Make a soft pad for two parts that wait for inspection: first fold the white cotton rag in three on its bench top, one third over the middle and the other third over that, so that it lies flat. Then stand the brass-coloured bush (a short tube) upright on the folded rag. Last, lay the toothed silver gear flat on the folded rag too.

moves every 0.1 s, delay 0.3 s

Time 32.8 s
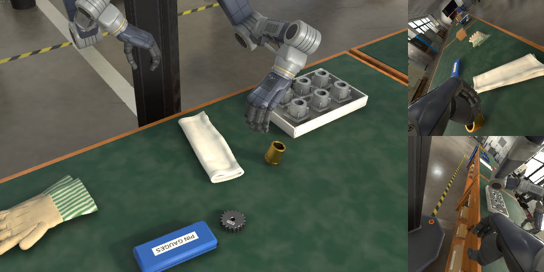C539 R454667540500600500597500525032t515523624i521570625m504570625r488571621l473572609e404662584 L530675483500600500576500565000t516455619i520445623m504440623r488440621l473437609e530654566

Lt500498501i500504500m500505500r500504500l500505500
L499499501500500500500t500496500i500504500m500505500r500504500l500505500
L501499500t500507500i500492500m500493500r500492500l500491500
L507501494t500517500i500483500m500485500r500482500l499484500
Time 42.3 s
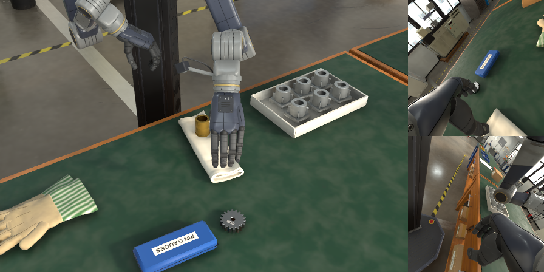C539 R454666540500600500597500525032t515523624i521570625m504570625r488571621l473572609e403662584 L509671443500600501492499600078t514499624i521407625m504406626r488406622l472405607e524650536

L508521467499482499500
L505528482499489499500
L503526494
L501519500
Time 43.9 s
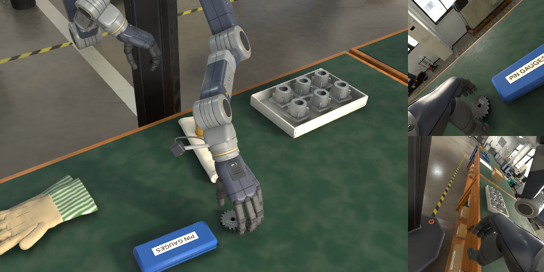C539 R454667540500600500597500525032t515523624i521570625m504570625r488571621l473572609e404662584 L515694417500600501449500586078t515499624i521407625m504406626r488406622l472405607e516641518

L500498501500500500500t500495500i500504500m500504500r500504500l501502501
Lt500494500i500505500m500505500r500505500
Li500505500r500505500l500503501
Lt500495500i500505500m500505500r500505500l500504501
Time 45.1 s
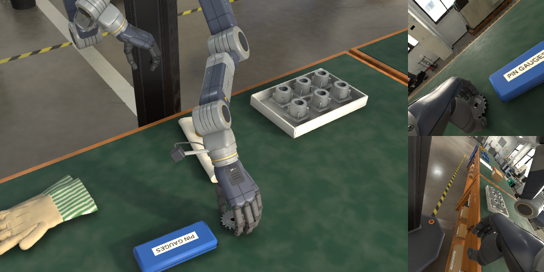C539 R454667540500600500597500525032t515523624i521570625m504570625r488571621l473572609e403662584 L515696417500600500449500586053t515487624i521419625m504418626r488419622l473418609e515641518

Lt502474495i500514498m500508498
Lt502472494i499515498m500509498
L500497501t502472493i499517497m501511497r500503500l500503500
L500489501i499518497
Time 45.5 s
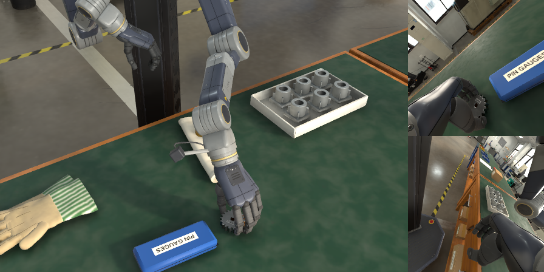C539 R454666540500600500597500525032t515523624i521570625m504570625r488571621l473572609e403662584 L515696417500600500449500586050t515484624i521420625m503419625r488424622l472422609e515641518

L499480501
L499471501m500512498
L499467501r500504499
L499470501
L499478501
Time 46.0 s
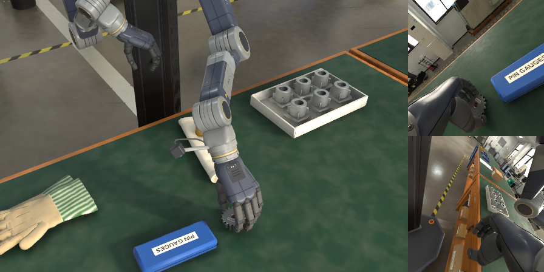C539 R454667540500600500597500525032t515523624i521570625m504570625r488571621l473572609e403662584 L515691417500600500449500586049t515484624i521421625m504419625r488426622l472425609e516640518

L499488501
hold
hold
L498498514t501471493e505506509
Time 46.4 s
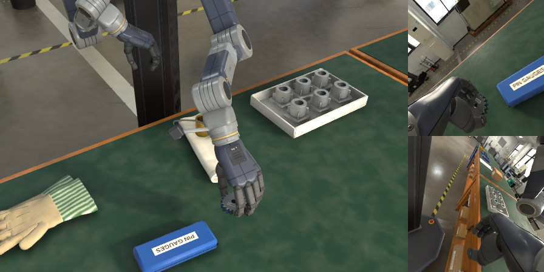C539 R454666540500600500597500525032t515523624i521570625m504570625r488571621l473572609e403662584 L515680417500600500449500586049t515484624i521421625m503420626r487427621l472425609e517639517

L496497528e507515521
L493496541e504523531
L491496550e500526537
L491496554e496526541
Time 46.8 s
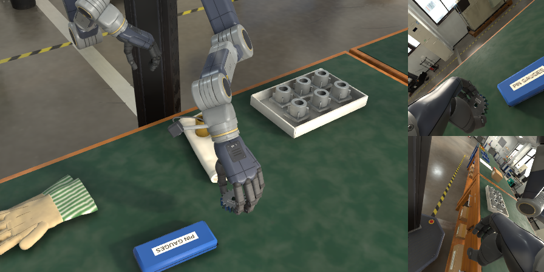C539 R454667540500600500597500525032t515523624i521570625m504570625r488571621l473572609e403662584 L515680419500600500449500586049t515484624i521421625m503420626r487427621l472425609e518640519

L491496556e492524543
L491496556
L491498555t500471493
L491505552
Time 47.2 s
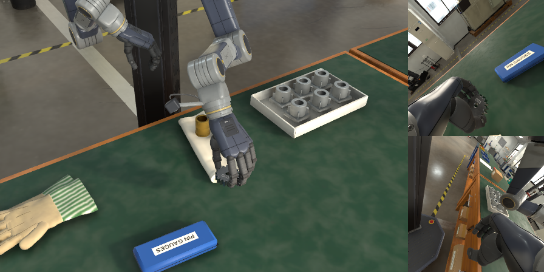C539 R454666540500600500597500525032t515523624i521570625m504570625r488571621l473572609e403662584 L511678443500600499449501586049t515484624i521421625m503420626r487427621l472425609e518654540

L492514546
L495524530
L497529514
L499526504
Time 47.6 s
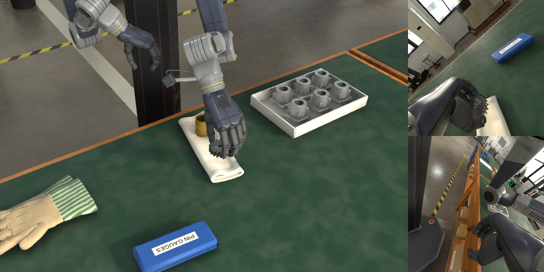C539 R454666540500600500597500525032t515523624i521570625m504570625r488571621l473572609e404662584 L508680466500600499449500586049t514484624i521421625m503420626r487427621l472425609e505662562

L500519501t500478496i500513498m501508498r500502500
L500509501t500493499i500504499m500503499r500501500
Lt500501500i500499500m500499500r500499500l500499500
L499499502t500502500i500498500m500498500r500498500l500497500
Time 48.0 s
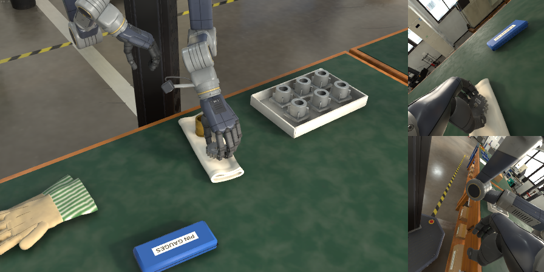C539 R454667540500600500597500525032t515523624i521570625m504570625r488571621l473572609e404662584 L507691471500600500449500586049t514484624i521421625m503420626r487427621l472425609e497663569

Lt500502500i500497500m500497500r500496500l500496500
Lt500503500i500496500m500496500r500495500l500495500
Lt501511500i499490500m500490500r500486500l501488500
Lt501509500i499493500m500494500r500487500
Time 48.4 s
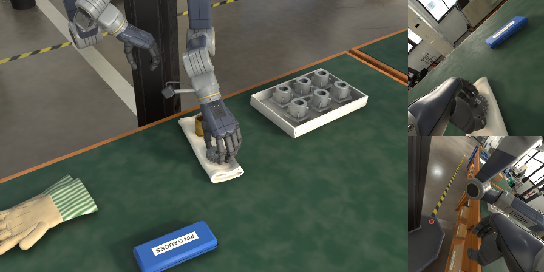C539 R454666540500600500597500525032t515523624i521570625m504570625r488571621l473572609e404662584 L507693471500600500449500586054t514487624i522419625m503418626r487426621l472423609e497663570

Lt501506500
Lt500501500m501501500l500497499
hold
hold
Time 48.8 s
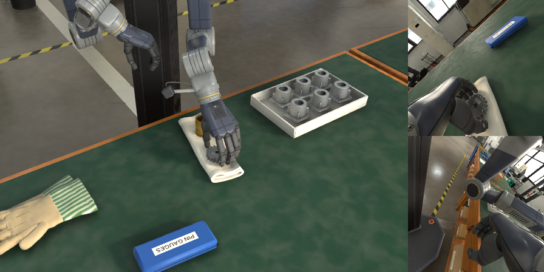C539 R454667540500600500597500525032t515523624i521570625m504570625r488571621l473572609e404662584 L507693471500600500449500586071t515496624i521411625m503410626r487412622l473411609e497663570

hold
hold
L500488501
L500475501
L501464502
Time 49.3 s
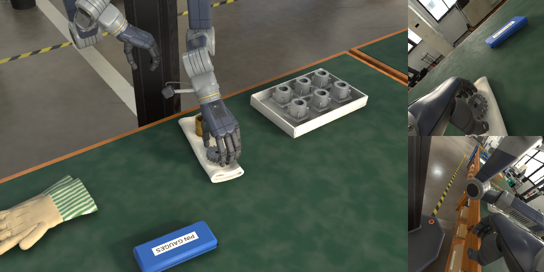C539 R454667540500600500597500525032t515523624i521570625m504570625r488571621l473572609e404662584 L507693471500600500449500586071t515496624i521411625m504411626r487411621l473408608e497663570

L504457504
L515458513
L528465522e507499499
L534472526
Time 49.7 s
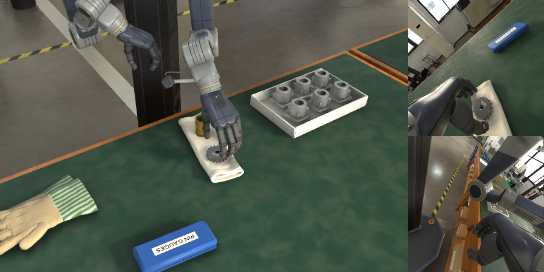C539 R454667540500600500597500525032t515523624i521570625m504570625r488571621l473572609e404662584 L507681472500600500449500586070t515496624i521411625m504411626r487411621l473408608e502663564

L534476526
L529481523
L524484519
L519488515
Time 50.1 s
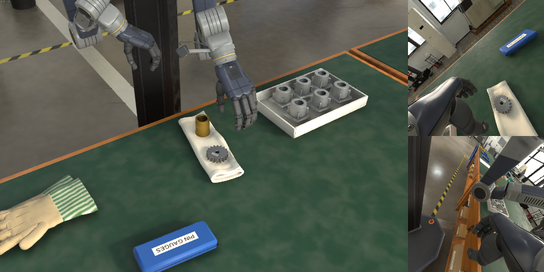C539 R454666540500600500597500525032t515523624i521570625m504570625r488571621l473572609e404662584 L520666481500600500449500586070t515496624i521411625m504411626r487410621l473408608e503662565

L514491511
L507495506
hold
L499499501
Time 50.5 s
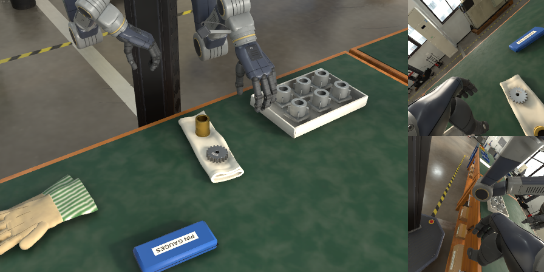C539 R454667540500600500597500525032t515523624i521570625m504570625r488571621l473572609e404662584 L530660488500600500449500586070t515496624i521411625m504411626r487410621l473408608e505662565

hold
hold
hold
hold
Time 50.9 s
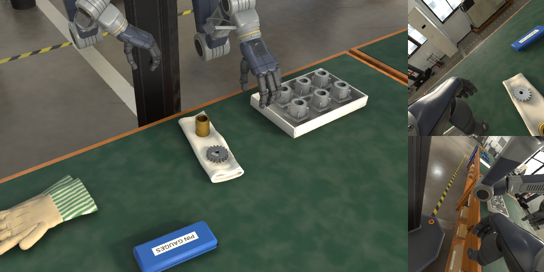C539 R454667540500600500597500525032t515523624i521570625m504570625r488571621l473572609e404662584 L531659489500600500449500586070t515496624i521411625m504411626r487410621l473408608e505662565

hold
hold
hold
hold
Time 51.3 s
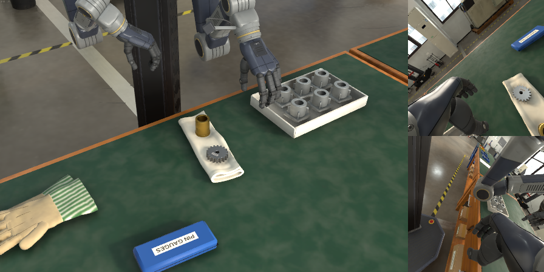C539 R454666540500600500597500525032t515523624i521570625m504570625r488571621l473572609e404662584 L531659489500600500449500586070t515496624i521411625m504411626r487410621l473408608e505662565

hold
hold
hold
hold
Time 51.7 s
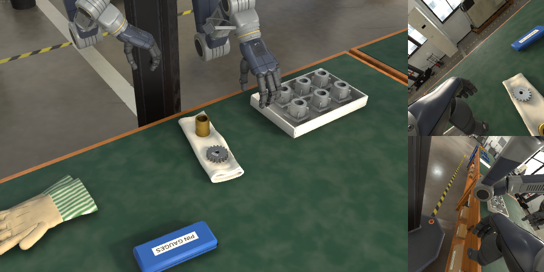C539 R454666540500600500597500525032t515523624i521570625m504570625r488571621l473572609e404662584 L531659489500600500449500586070t515496624i521411625m504411626r487410621l473408608e505662565

hold
hold
hold
hold
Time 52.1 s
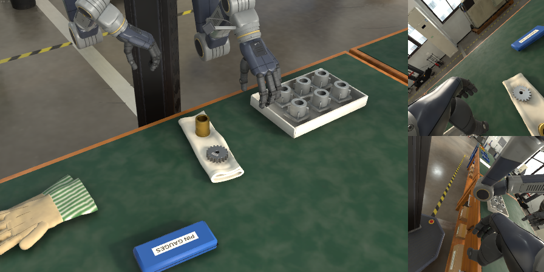C539 R454666540500600500597500525032t515523624i521570625m504570625r488571621l473572609e404662584 L531659489500600500449500586070t515496624i521411625m504411626r487410621l473408608e505662565

done
